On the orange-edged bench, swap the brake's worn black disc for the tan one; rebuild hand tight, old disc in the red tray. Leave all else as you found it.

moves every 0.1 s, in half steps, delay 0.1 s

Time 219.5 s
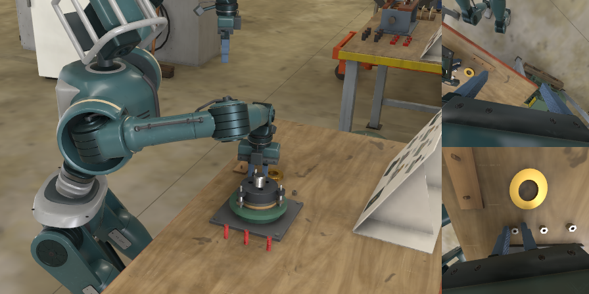C526 R529705610499600502597501477021e506625542 L505634686499600501503499600110e442594726

hold
R500498500
R500486500
R500474500
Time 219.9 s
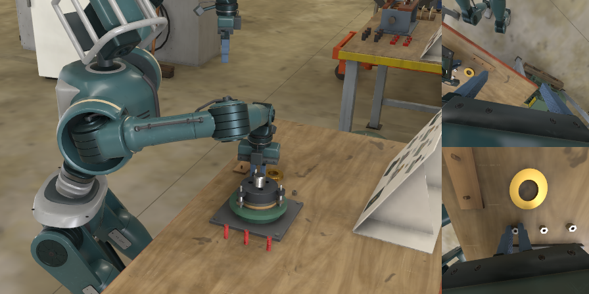C526 R529705610499600502597501477012e506624542 L505634686499600501503499600110e442594726

R500474500
R500482500
R500490500
hold
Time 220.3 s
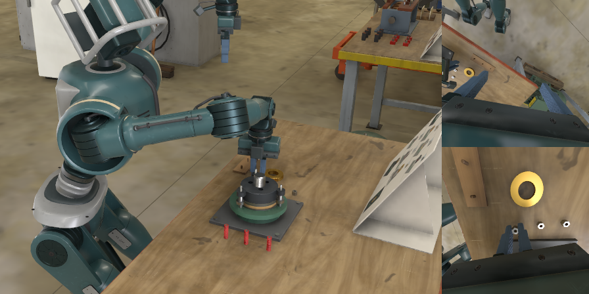C526 R529700610499600502597501477012e505622542 L505634686499600501503499600110e442594726

hold
hold
R500484497500478500500
R501466492500454500500
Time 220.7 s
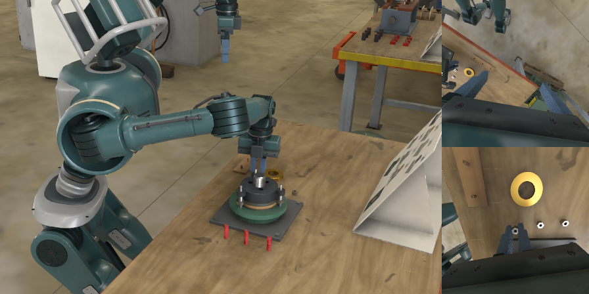C526 R529698610499600502599501484012e505622541 L505634686499600501503499600110e442594726

R504452478500434500500
R508446461500416500500
R514444440500404500500
R518446423498396501500e480488438
